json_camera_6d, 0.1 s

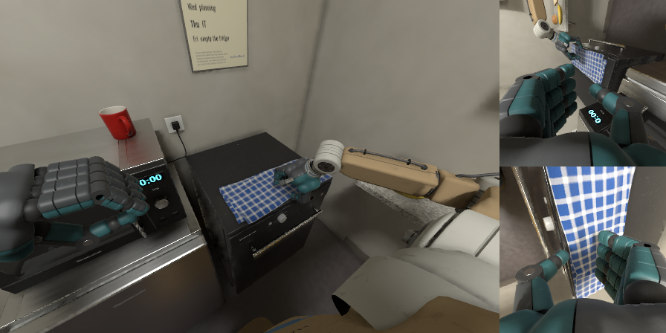R 170 83 714, -19 41 89, -38 -87 32, 55, tips 0 -42 180, 43 39 184, 14 39 184, -14 39 184, -43 39 184. L -237 75 325, 68 7 73, -39 88 27, 26, tips 0 27 180, 43 -24 183, 14 -24 183, -14 -24 183, -43 -24 183. Head -31 39. Camera 604, 0 -77 -63
{"right": {"position": [0.170, 0.083, 0.714], "rotation": [-0.903, 0.280, -0.325, -0.383, -0.867, 0.319], "gripper": 0.055, "thumb": [0.000, -0.042, 0.180], "index": [0.043, 0.039, 0.184], "middle": [0.014, 0.039, 0.184], "ring": [-0.014, 0.039, 0.184], "little": [-0.043, 0.039, 0.184]}, "left": {"position": [-0.237, 0.075, 0.325], "rotation": [0.619, 0.466, -0.632, -0.385, 0.881, 0.273], "gripper": 0.026, "thumb": [0.000, 0.027, 0.180], "index": [0.043, -0.024, 0.183], "middle": [0.014, -0.024, 0.183], "ring": [-0.014, -0.024, 0.183], "little": [-0.043, -0.024, 0.183]}, "head": [-0.549, 0.681]}

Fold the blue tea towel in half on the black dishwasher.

{"right": {"position": [0.147, 0.111, 0.701], "rotation": [-0.879, 0.308, -0.364, -0.433, -0.834, 0.342], "gripper": 0.055, "thumb": [0.000, -0.042, 0.181], "index": [0.043, 0.039, 0.184], "middle": [0.014, 0.039, 0.184], "ring": [-0.014, 0.039, 0.184], "little": [-0.043, 0.039, 0.184]}, "left": {"position": [-0.236, 0.075, 0.326], "rotation": [0.618, 0.466, -0.633, -0.385, 0.881, 0.274], "gripper": 0.026, "thumb": [0.000, 0.028, 0.180], "index": [0.043, -0.024, 0.183], "middle": [0.014, -0.025, 0.183], "ring": [-0.014, -0.025, 0.183], "little": [-0.043, -0.024, 0.183]}, "head": [-0.548, 0.681]}
